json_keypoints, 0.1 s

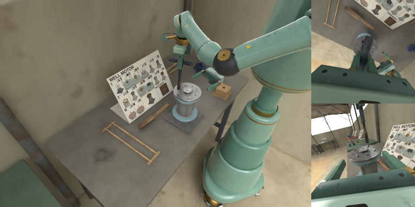R 346 -47 235, 67 74 -3, 74 -67 0, 110. L 460 41 392, 0 0 -100, -18 -98 0, 17. Base. Camera 374 871 952, 18 -69 -70, -97 -24 -1
{"right": {"points": [266.2, -136.7, 238.8, 297.9, -4.1, 234.7, 394.6, -90.8, 234.9]}, "left": {"points": [459.5, 41.6, 511.8, 456.2, 23.0, 391.9, 463.0, 59.7, 391.8]}, "base": [0.0, 0.0, 0.000]}

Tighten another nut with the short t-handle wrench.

{"right": {"points": [266.0, -136.7, 238.8, 297.6, -4.0, 234.7, 394.4, -90.8, 234.9]}, "left": {"points": [460.0, 41.5, 516.4, 458.1, 31.3, 396.5, 461.8, 51.3, 396.4]}}
